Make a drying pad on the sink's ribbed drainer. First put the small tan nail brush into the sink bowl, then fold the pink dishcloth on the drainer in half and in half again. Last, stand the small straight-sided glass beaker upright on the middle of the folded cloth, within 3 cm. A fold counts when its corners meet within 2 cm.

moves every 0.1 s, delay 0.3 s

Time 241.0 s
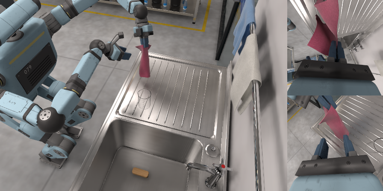C550 R480678478572555543551500414045e411671366 L504678491514585449583462460002e442639598

hold
hold
hold
hold
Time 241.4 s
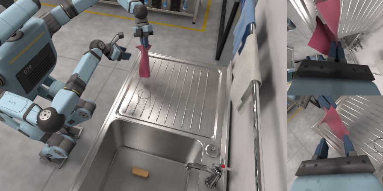C550 R480678478572555543551500414045e411671366 L504678491514585449583462460002e442639598

hold
hold
hold
hold
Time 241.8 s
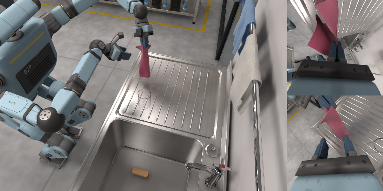C550 R480678478572555543551500414045e411671366 L504678491514585449583462460002e442639598

hold
hold
hold
R500499500502502500500 L500500500500499502500
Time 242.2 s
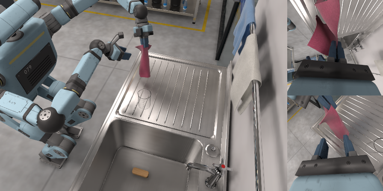C550 R480678478572555543551500414045e411671366 L504678491514585449583462460002e442639598

R500499501504503501497 L500500499500497504500
R500498503506506501500 L499500498500494506500
R500497503508509501500 L499501498500492508500
R499496504511511502500 L499500497499490511500
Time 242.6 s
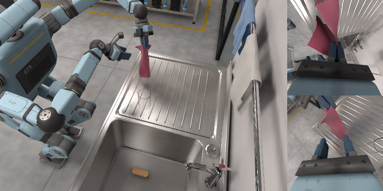C550 R480678478573554543550501414045e411671366 L504678491513585449584463461002e442639598

R499496505513512503500 L499500496499488513500
R499496505514514503500 L499500496500486514500e502494492
R498495505515515502497 L498500495500485515500e502493491
R498496506515514502500 L498499495499486515500e502496493
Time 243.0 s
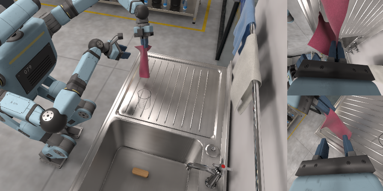C550 R480677479576551540539514409042e412675368 L504678490508586449592474471002e443639596

R499496505514513502500 L499500496499487514500e503499494
R499497504512512502500 L499501496499489512500e502498495
R499497503509510502497 L499500497499491509500
R499498503506506501500 L499499498500493507500
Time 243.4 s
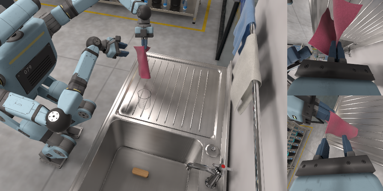C550 R479675481582545534518536408039e414682373 L503678488500586450600496493002e444637592

R500499502504504500500 L500500499500496504500
L500501499500498502500
hold
R500499500500500500500
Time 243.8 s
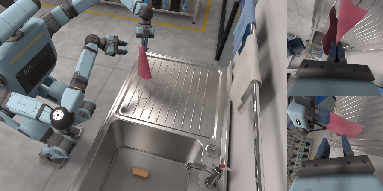C550 R479674483586543528504549413036e415685378 L503678487495586448599511507002e445636590

hold
hold
hold
hold
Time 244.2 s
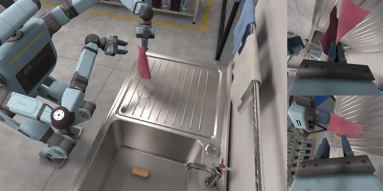C550 R479674483586543527502551414036e415686379 L503678486494585448599512509002e445636590

hold
hold
hold
hold
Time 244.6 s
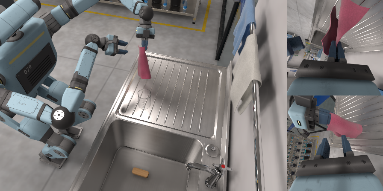C550 R479674483586543527502551414036e415686379 L503678486494585448599512509002e445636590

hold
hold
hold
hold
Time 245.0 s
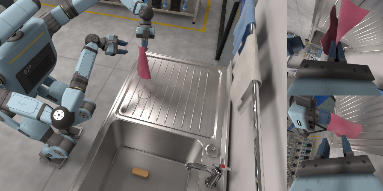C550 R479673483586543527502551414036e415686379 L503678486494585448599512509002e445636590

hold
hold
hold
hold
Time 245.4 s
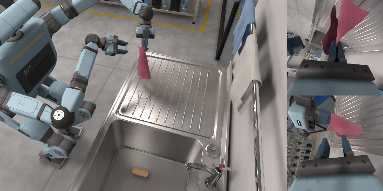C550 R479673483586543527502551414036e415686379 L503678486494585448599512509002e445636590

hold
hold
R499501498499499500500 L501498500500500496500
R498501497497498499500 L501497500500501492500
R498502495495497498500 L501496501501501486500
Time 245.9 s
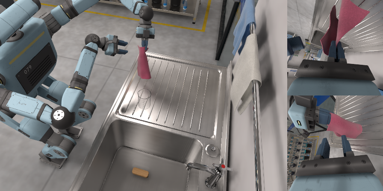C550 R479673483586543527502551414036e415686379 L503678486494585448599512509002e445636590

R497503493493496497500 L502494502501501479500
R496503491492495496500 L502492501500502475500e486487513
R496503491491495496500 L501491501501502473500
R497503490491495497500 L501491501501502474500
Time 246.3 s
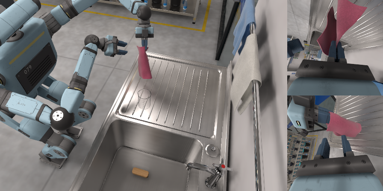C550 R478674482586543528505547412036e414685377 L503677487504586449600500508002e443635592

R496503492492495497500e496491488 L502492501500502477500
R498502494495497497500e497492491 L501495501501502483500
R499501497497498498500e498497495 L500497500501501489500
R499501498 L501498500500500495500
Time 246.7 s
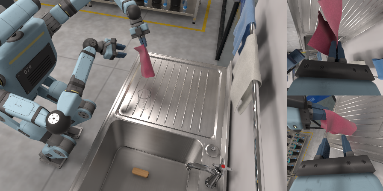C550 R477675478586541529514534407036e413683371 L504673487536578449592461504002e437630597

hold
hold
hold
hold
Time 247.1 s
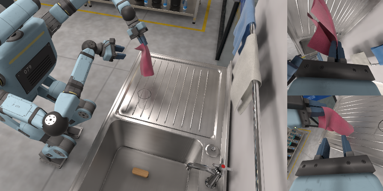C550 R476676476587540530519529406036e412681368 L504671487548571449583445502002e435627599

hold
hold
hold
hold
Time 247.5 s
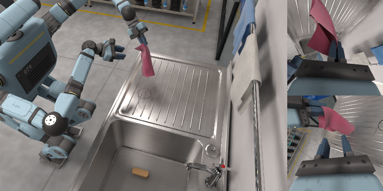C550 R476676476587540530519529406036e412681368 L505672487548571449583445503002e435627599

L500500500500500499500
hold
hold
hold
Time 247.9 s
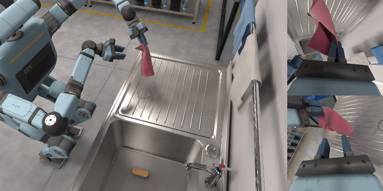C550 R476676476587540530519529406036e412681368 L505672487548571449584445503002e435627599

hold
hold
hold
hold
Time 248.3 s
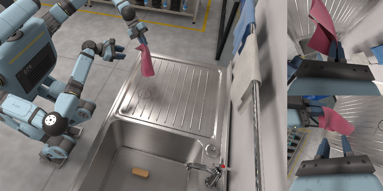C550 R476676476587540530519529406036e412681368 L505672487549571449583445503002e435627599

hold
hold
hold
R502496499500500499500 L500496498
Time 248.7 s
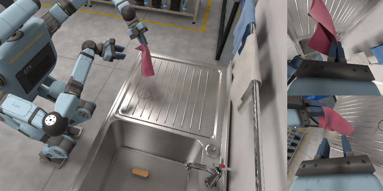C550 R476676476587540530519529406036e412681368 L505672487549571449583444503002e435627599

R504492499501500498497 L501490496
R506485498502500496500 L502482493
R508478497502500494500 L503474490e499489490
R511471495503500493500 L503467487e499486486
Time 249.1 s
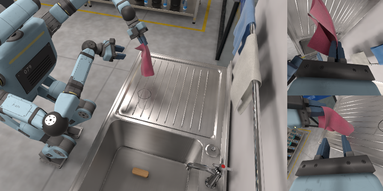C550 R476675476587540530519529406036e412681368 L505671487549571449583445503002e435627599

R513466494504500491500 L504461485e500485484
R514464494505500490500 L505458484e501485482
R515463494505499490500 L505456483e501486481
R515463494504499490497 L505457484e501486480
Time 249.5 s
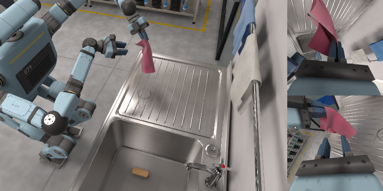C550 R480666474590532531521530407033e412679367 L506660483549571449583445503002e435623594

R513465495504500491500 L505460485e501486480
R511470496504500492500 L504465487e501488482
R509476496503500493496 L503472489e500491484
R507483497502500495500 L502481492e500494489
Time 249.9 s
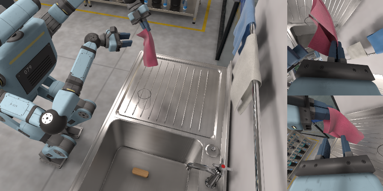C550 R486652472593518533526533409033e412675367 L508643476549571449583445502002e436617586

R504489498502500497500 L501487495e500496493
R502495499 L501494498
hold
R500500500
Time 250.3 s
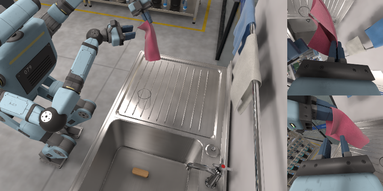C550 R491639470594505534530534411029e412673368 L509628470549571449583445502002e436612579

hold
hold
hold
hold
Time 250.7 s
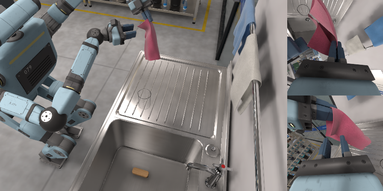C550 R491637470594503534531535411029e412673368 L509627470549571449583444503002e436612578

hold
hold
hold
hold
hold
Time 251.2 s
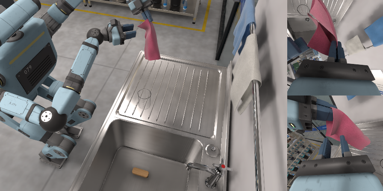C550 R491637470594503534531535411029e412673368 L509627470549571449583444503002e436612578

R506498503
R512497506
R514499507
R513500506
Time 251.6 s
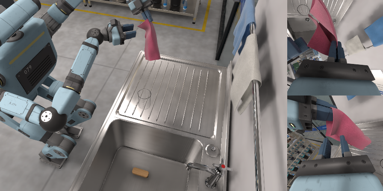C550 R491637470594503534531535411029e412673368 L509627470549571449583444503002e436612578

R512500504e502497506
R511500504e502496506
R509501504
R507501503
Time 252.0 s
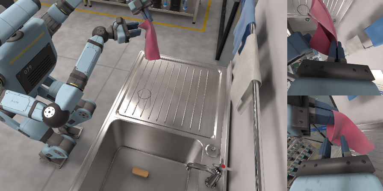C550 R498637473594503534531535411029e414672372 L510627470549571449583444503002e436612578

R504501501
R501500500
hold
R500500500500500500471
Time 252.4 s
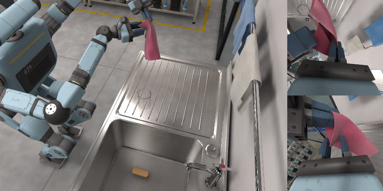C550 R501637474594503534531535411029e415671375 L510627470549571449583444503002e436612578

R500500500
hold
hold
hold
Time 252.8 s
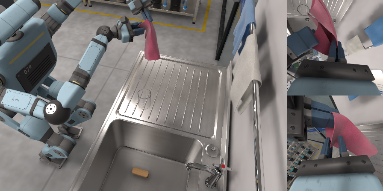C550 R501637474594503534531535411010e415671375 L509627470549571449583444503002e436612578

hold
hold
hold
hold
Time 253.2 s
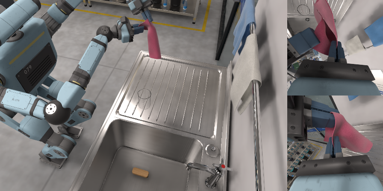C550 R501637474594503534531535411002e415671375 L509627470549571449583444503002e436612578

hold
hold
hold
hold
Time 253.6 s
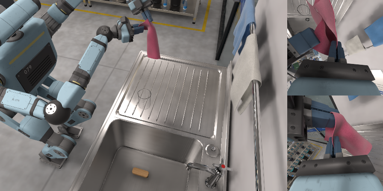C550 R501637474594503534531535411002e415671375 L509627470549571449583444503002e436612578

hold
hold
hold
hold
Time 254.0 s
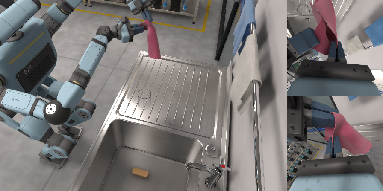C550 R501637474594503534531535411002e415671375 L509627470549571449583444503002e436612578

hold
hold
hold
hold
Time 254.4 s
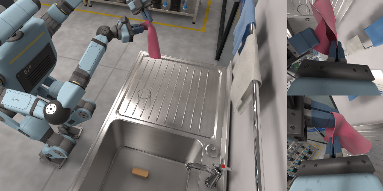C550 R501637474594503534531535411002e415671375 L509627470549571449583444503002e436612578

hold
L503499500500500500517
L505498500
L505497500
L502496501
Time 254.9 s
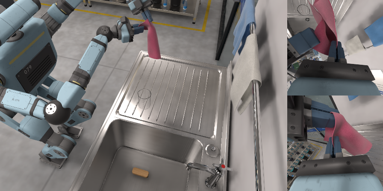C550 R501637474594503534531535411002e415671375 L509627470549571449583444503002e436612578

R499500499 L498490505
R498501498 L495483510500500500503
R497502497 L492481516
R497502497499500500500 L491483521499500500503e489496516
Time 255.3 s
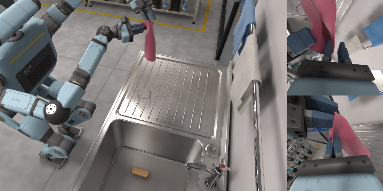C550 R501637474594503534531535411002e415671375 L511626470549571449583445502019e436612577

R499503498494499502500 L492493528497497502500
R500504499489497504500 L493502534496495503503
R500505500487497505500 L495507541495494503500
R501507500486497505500e496475496 L495510545494494503503e485514540
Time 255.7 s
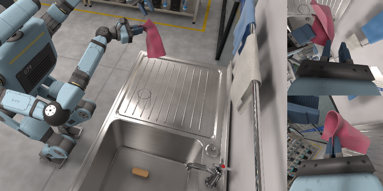C550 R500638473594504534531534411002e414671374 L508618477549570448583445503025e433611582

R501507500486497505500 L493513542495494503500
R500507500486497506500 L490515536495493503503
R500510499483497507500 L488521529493492504500
R500512499479496508500 L487527525491491505503e484519530
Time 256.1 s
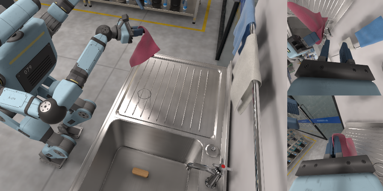C550 R501640473592516536533519407002e413662372 L505621494550568447585449514031e427616598

R500513500477495508500 L486535522491490505500e484520529
R500514500477495508500 L484541520491489505503e485525529
R500515499478495509500 L484546518491489505500e486527527
R500515499478495509500 L484549515491490505503e489532524
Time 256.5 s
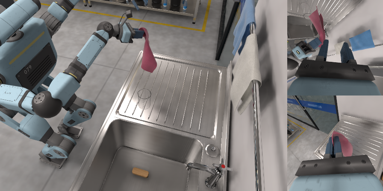C550 R501645472587535534537498407002e412652372 L500630508553566446585456530037e420624613

R500514499477496509500 L486547512491490505500
R500513499477496508500 L488544508491490505500
R500510498479496507500 L488540502492491505500e497525511
R499508498482496507500 L488537496493492504500e501521506
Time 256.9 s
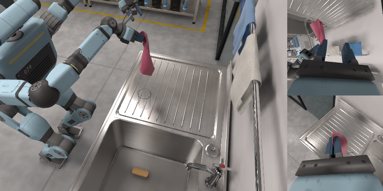C550 R501651472579556525546472416002e411644378 L493650516557562446581468550043e414637625

R499508498483496507500 L487535489493492504500
R500507498482496506500 L486534482493492504503
R500506499482497506500 L485533475493492504500
R500506498483497507500 L484532470493492504500
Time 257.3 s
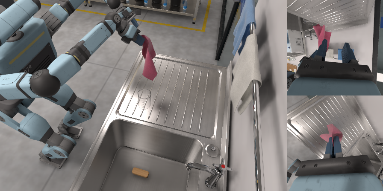C550 R500656471570571509555453431002e412638386 L488668518561559447574481564043e413648630

R500505498483496507500 L484531464493492504500
R500504498484496506500 L485528463493492504500e532493471
R500502499490498503500 L491517476
R499500500 L497505492498499501500
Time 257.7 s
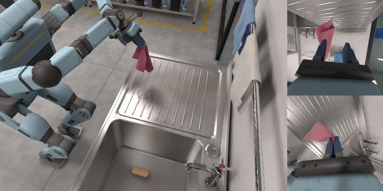C550 R500659471563578492564443449002e412635395 L481683507564557449566493575046e420649626

R499499500499500500500 L499500501499500500500
hold
R500500500 L500500500
hold
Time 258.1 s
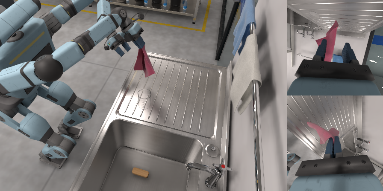C550 R500660470559579482569440460002e412633400 L477691497566556450561500580046e429647617

hold
hold
hold
hold
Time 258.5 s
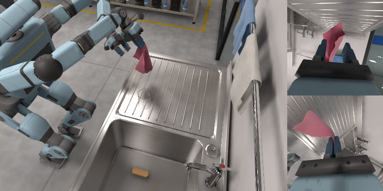C550 R500660470559579482569440460002e412633400 L477691497566556450561500579046e429647617

hold
hold
hold
hold
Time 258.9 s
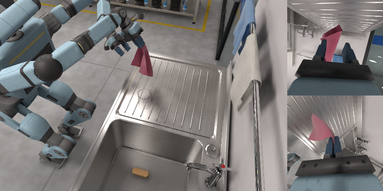C550 R500660470559579482569440460002e412633400 L477691497566556450561500579046e429647617

hold
hold
hold
hold
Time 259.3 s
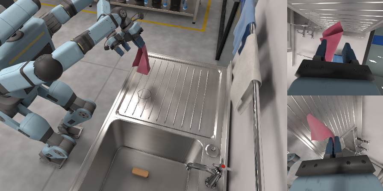C550 R500660470559579482569440460002e412633400 L477691497566556450561500579046e429647617

hold
hold
hold
hold
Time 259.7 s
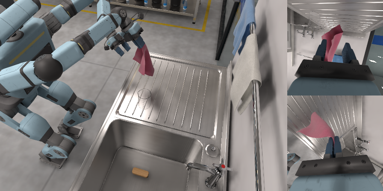C550 R500660470559579482569440460002e412633400 L477691497566556450561500579046e429647617

hold
hold
hold
hold
